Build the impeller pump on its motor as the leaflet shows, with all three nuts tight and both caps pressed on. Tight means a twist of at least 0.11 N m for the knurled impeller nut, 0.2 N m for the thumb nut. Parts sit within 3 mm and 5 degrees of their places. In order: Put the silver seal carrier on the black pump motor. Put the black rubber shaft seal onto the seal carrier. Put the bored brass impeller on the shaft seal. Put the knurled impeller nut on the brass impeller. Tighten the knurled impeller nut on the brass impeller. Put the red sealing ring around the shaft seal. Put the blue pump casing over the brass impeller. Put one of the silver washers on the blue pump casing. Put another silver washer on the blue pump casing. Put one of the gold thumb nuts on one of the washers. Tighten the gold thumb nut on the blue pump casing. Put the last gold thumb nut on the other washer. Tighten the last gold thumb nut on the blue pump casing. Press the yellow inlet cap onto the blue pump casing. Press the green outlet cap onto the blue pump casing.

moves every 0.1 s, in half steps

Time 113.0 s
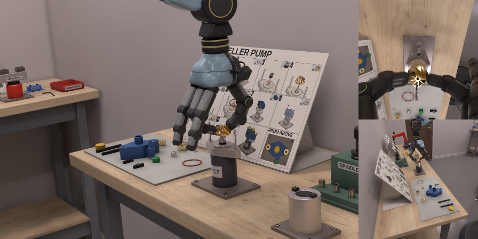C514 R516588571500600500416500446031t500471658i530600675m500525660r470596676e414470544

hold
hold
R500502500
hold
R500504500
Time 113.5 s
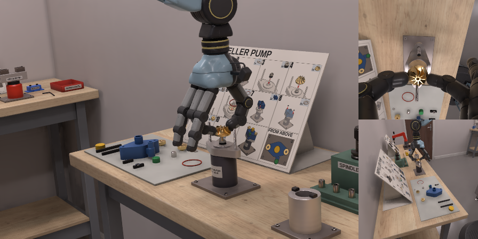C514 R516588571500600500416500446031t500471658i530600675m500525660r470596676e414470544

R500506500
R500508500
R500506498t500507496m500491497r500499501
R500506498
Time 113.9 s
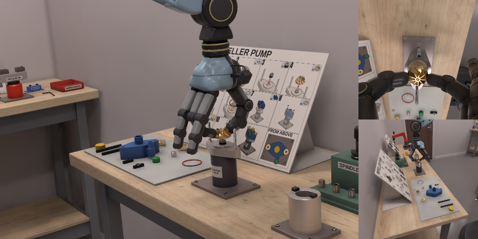C514 R516590571500600500416500446031t500471658i530600675m500525660r470596676e415471544

R500506500
R500506500
R500506500
R500506500
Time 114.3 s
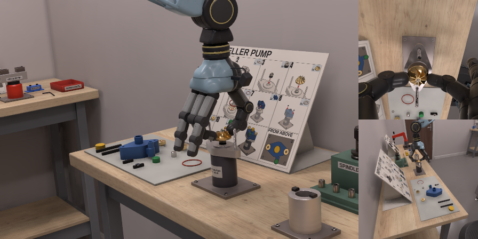C514 R516591571500600500416500446030t500471658i530600675m500525661r470595677e415472544

R500506500
R500504500
R500504500
hold
hold
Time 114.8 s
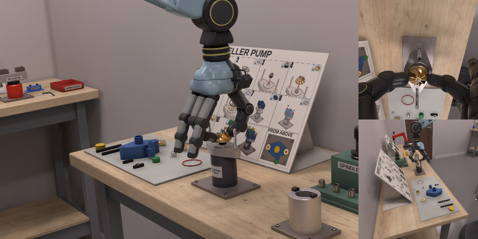C514 R516592571500600500416500446031t500471658i530600675m500525661r470595677e415472544

R500502498t500503499m500495498
Rt500500501m500499500
R500504498t500499500m500501500
hold
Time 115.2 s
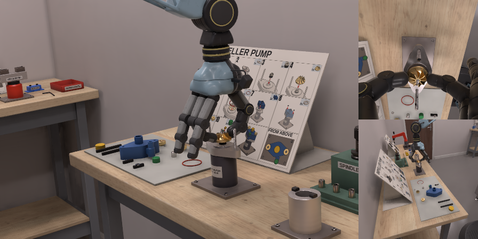C514 R516592571500600500416500447032t500471658i530600675m500525661r470595677e415473544

Rt500499499m500502500
Rt500498499m500502500
Rt500494500i500502499m500506500r500502499
Ri500513492m500507500r500515491
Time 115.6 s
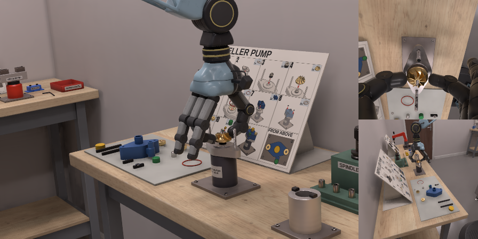C514 R516592570500600500416500447039t500467657i530601674m500530661r470596676e415473544

Rt500497501i500518488m500505500r500517490
Ri500517488r500516490
Ri500511491m500500499r500515490
Ri500507494r500512491
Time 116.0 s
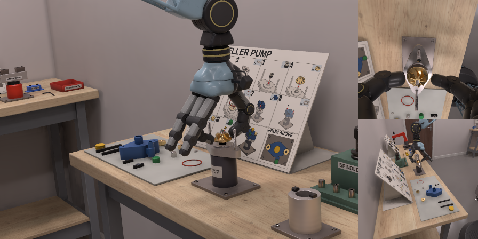C514 R516592571500600500416500446044t500465658i530620661m500533660r470619662e415473544

Ri500505496r500509493
hold
Rr500504496
Rr500502498
Rr500502498
R498494500r500504497
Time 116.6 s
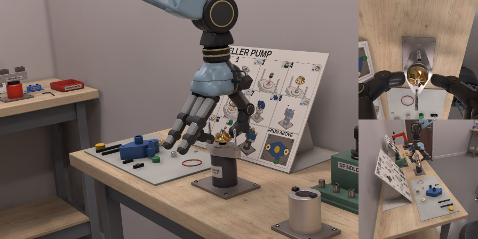C514 R516592571500600500416500446044t500465658i530624657m500533660r470622659e415473544

R498486500i500500499
R498478500r500502498
R500470502i500501499
R500466502
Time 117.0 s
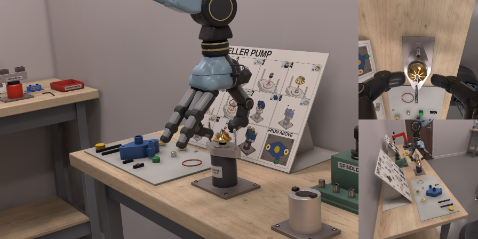C514 R516588571500600500416500447044t500465658i530624657m500533660r470625657e414470544

R500462502
R500468500
R500478500
R500488500
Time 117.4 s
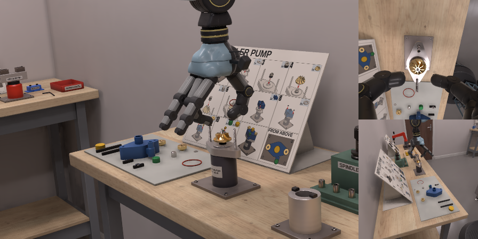C514 R516582571500600500415500447044t500465658i530625657m500533660r470625657e413466544

hold
hold
hold
R490500521t500505499m500497500e498498498
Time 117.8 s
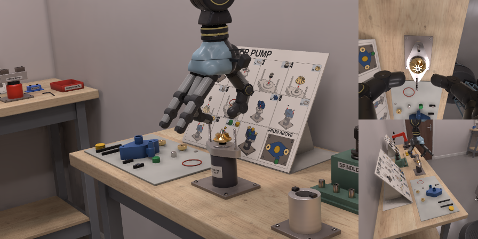C514 R516581571500600500416500446044t500465658i530625657m500533660r470625657e413466544

R478498544t500509499m500493500
R468498563t500511500m500490500
R465498574t500504500m500495500
R464504580t500502500m500495500
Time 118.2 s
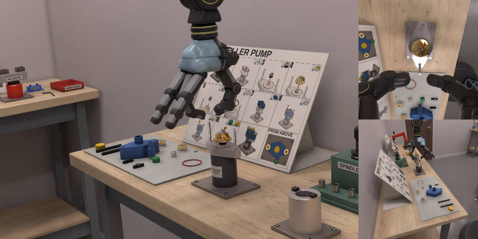C514 R510581583500600500416500447027t500474658i530625657m500524660r470625657e412462545

R464510580t500501500m500496500
R465522578t500502500
R467532574t500499500m500500501
R467536574t500502498i500498502m500495498r500498502e520506516
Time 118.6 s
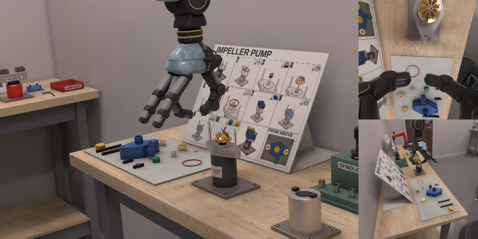C514 R503585599500600500416500447023t500475658i530625657m500521660r470625657e415459549

R465536572t500501500i500500501m500499500r500499500
R465536572t500501499m500498499
R467536572t500504499i500498502m500495498r500496503
R467536572t500502501i500500499m500502501r500502499
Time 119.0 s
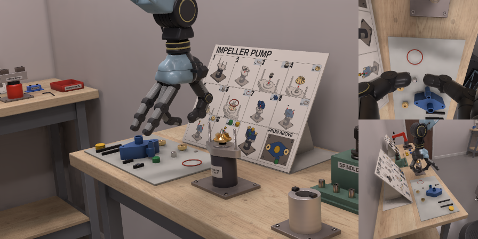C514 R496593614500600500415500447018t500476657i530623658m500518659r470623658e420460554

R466540568t500501501r500502499
R472550561i500503497e532524523
R477558553
R481552536
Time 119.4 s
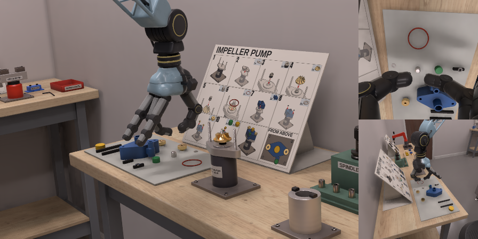C514 R490604627500600500415500447020t500477658i530621660m500521660r470625657e427464560

R486536521
R491518511i500504496
hold
Ri500504496
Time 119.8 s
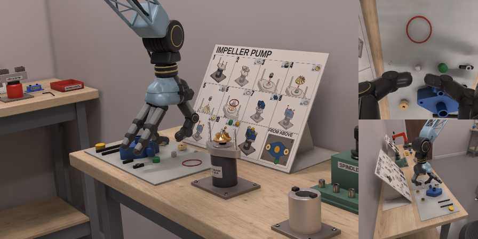C514 R488609630500600500416500446020t500477658i530622660m500521660r470625657e429467561

Ri500503497
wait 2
R500504498
R500508498i500503497
R500512500
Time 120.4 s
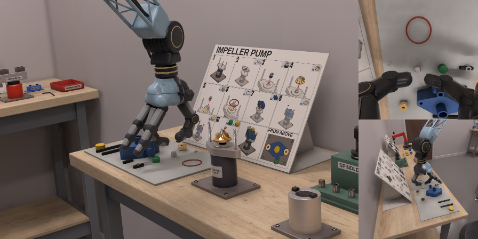C514 R488609630500600500416500447020t500477658i530621660m500521660r470625657e429467561

R500514500
R500516500i500503497
R500518500
R500518500
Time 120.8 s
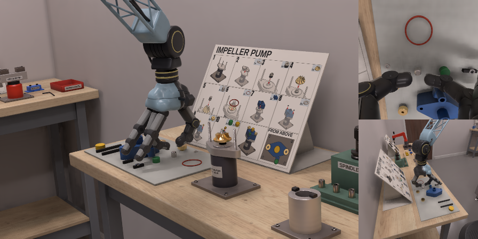C514 R488613630500600500416500446020t500477658i530619662m500521660r470625657e430469561

R500516500i500503497
R500512500
Ri500503497
R500502500i500503497
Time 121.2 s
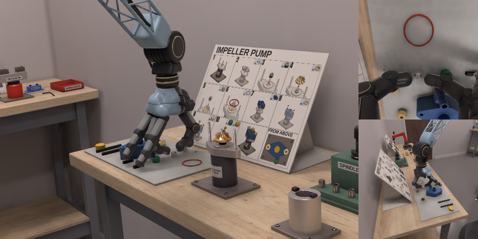C514 R488615630500600500416500446020t500477658i530618663m500521660r470625657e431471562

Ri500503497
hold
Ri500505496
Ri500506495
R498500502
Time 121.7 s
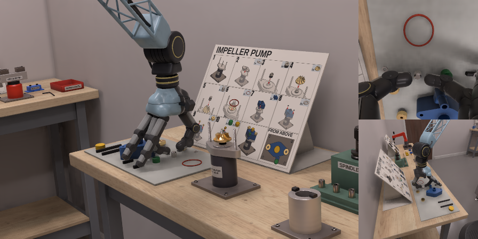C514 R488615630500600500416500446020t500477658i530618663m500521660r470625657e431471562

Ri500505496
Ri500505496
Ri500505496
Ri500504496
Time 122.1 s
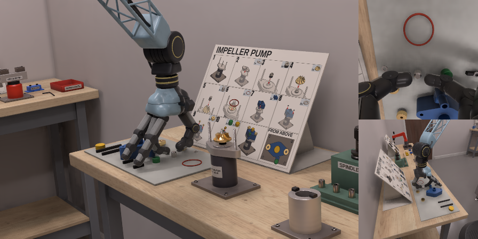C514 R488615630500600500416500447020t500477658i530622659m500521660r470625657e431471562

hold
Rt500502500m500498500
Rt500505500m500495500
Rm500495500
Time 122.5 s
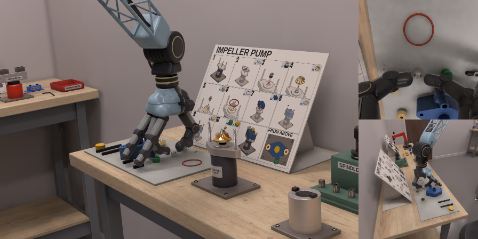C514 R488615630500600500416500446017t500479658i530620661m500519660r470625657e431471562

Rt500504500m500495500
Rt500504500m500495500
Rm500495500
Rt500504500m500495500
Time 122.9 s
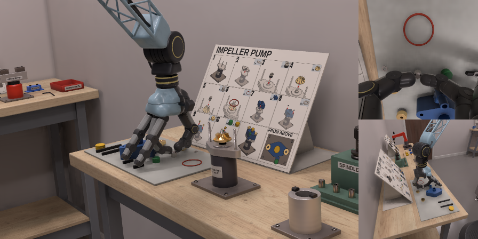C514 R488615630500600500416500446006t500483659i530620661m500513661r470625657e431471562

Rt500500499m500499499
Rt500502498i500503497m500495497r500498502
Rt500505496i500499501m500490494r500494505
Rt500507495i500495504m500488493r500492507
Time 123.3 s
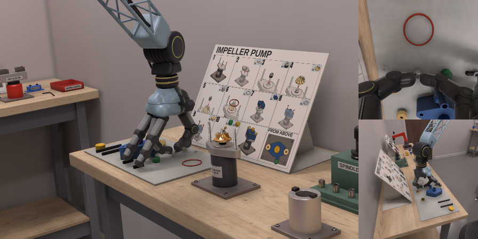C514 R488615630500600500416500446006t500483658i530619662m500513660r470621660e431471562

Rt500507496i500493505r500492506
Rt500508496i500492506r500492506
Ri500492505r500492506
Ri500492505r500492505
